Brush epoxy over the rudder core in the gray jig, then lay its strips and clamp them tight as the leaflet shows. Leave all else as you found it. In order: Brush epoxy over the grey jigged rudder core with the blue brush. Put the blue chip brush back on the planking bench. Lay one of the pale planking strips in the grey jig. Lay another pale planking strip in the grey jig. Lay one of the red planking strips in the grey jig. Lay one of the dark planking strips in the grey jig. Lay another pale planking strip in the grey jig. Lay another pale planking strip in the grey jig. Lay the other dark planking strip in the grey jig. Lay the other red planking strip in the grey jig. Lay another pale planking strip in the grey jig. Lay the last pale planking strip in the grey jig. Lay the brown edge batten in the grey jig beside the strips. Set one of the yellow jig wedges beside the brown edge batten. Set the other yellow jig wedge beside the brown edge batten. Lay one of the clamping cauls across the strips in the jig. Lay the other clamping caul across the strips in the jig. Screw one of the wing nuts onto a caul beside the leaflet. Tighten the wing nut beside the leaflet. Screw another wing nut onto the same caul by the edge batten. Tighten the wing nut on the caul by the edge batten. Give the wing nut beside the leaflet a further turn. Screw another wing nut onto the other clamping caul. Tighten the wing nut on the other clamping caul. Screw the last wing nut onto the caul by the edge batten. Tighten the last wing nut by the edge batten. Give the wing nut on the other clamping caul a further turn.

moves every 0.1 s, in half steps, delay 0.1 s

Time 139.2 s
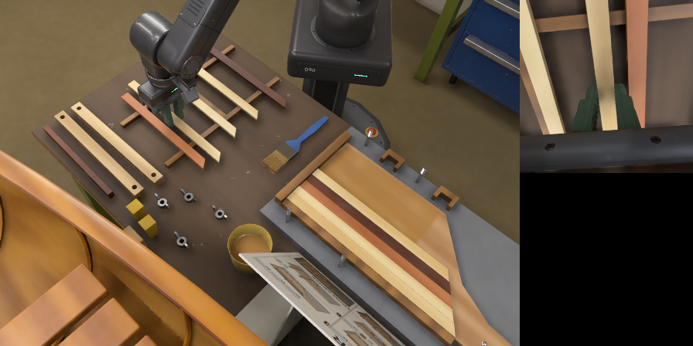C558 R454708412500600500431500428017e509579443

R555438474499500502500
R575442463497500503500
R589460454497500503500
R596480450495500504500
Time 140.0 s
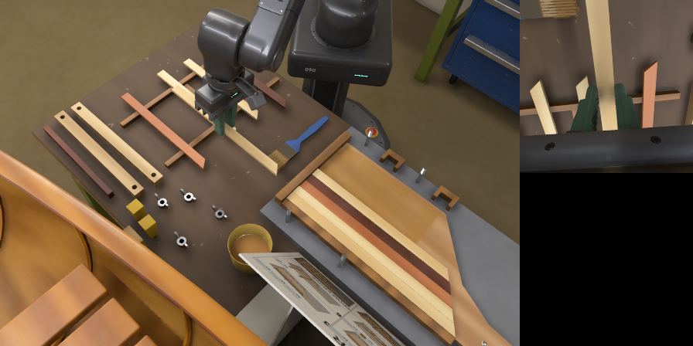C558 R488694393494600495431493428017e534569444

R598498448495500504500
R599498447495500504500
R598498448493500504500
R598498448493500504500
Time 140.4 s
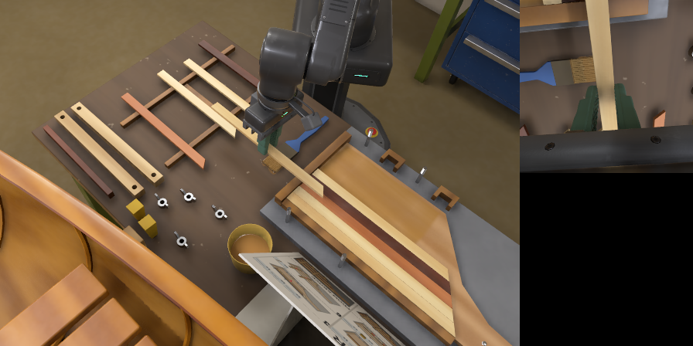C558 R510694381491599492432488428017e545568442

R598500448495500504500
R598500448495500504500
R598498448494500502500
R598498448494500502500
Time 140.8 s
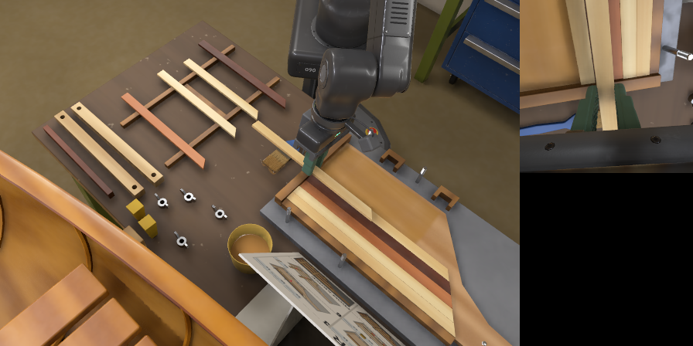C558 R531694370487598488432482429017e556570438

R598500448495500504500
R596502450495498504500
R587508455497498503500
R574514461
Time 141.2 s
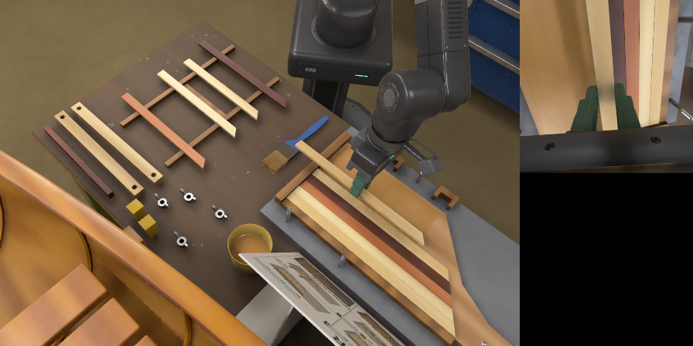C558 R552695358485598484433478429017e566574432

R551520473498500501500
R527520486
R512512497
hold
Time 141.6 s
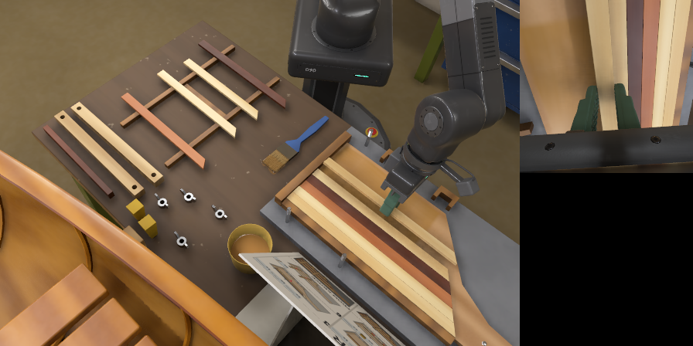C558 R562699353484597484433477429017e571577428

hold
hold
hold
hold
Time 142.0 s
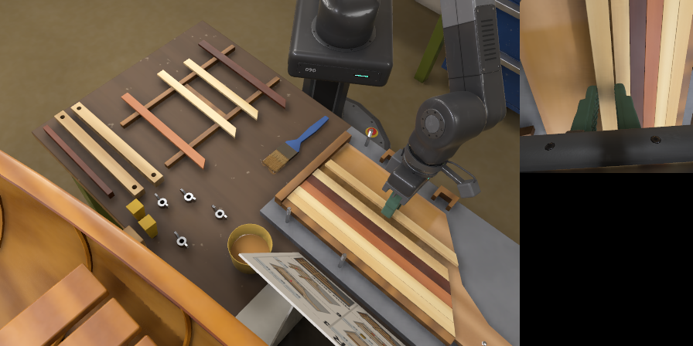C558 R563699353484597484433477429017e571577428

R494498502
hold
hold
hold
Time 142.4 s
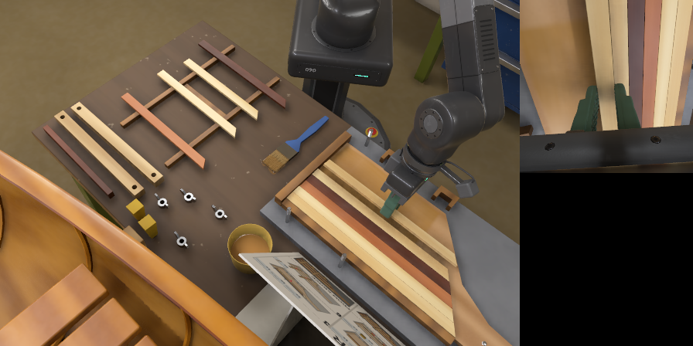C558 R562699353484597484433477429017e570577428

hold
hold
hold
hold
